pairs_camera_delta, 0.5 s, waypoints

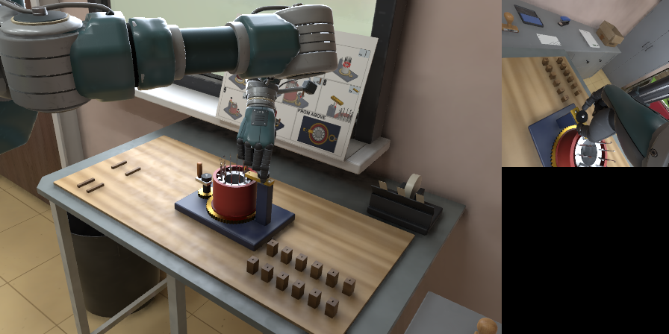R 26 11 973, -4 88 48, -10 48 -87, 16, tips 13 27 124, 18 70 125, 6 45 69, -10 41 62, -22 41 56. Base. Camera 636, 4 -88 -48

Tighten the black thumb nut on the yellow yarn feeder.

position x=-1 y=+0 z=+0 grip=-16 thumb thumb_x=-4 thumb_y=+19 thumb_z=-2 index index_x=+7 index_y=-19 index_z=-3 middle middle_x=+0 middle_y=+0 middle_z=+0 ring ring_x=+0 ring_y=+0 ring_z=+0 little little_x=+0 little_y=+0 little_z=+0 | base forward=+0 left=+0 turn_left=+0.0
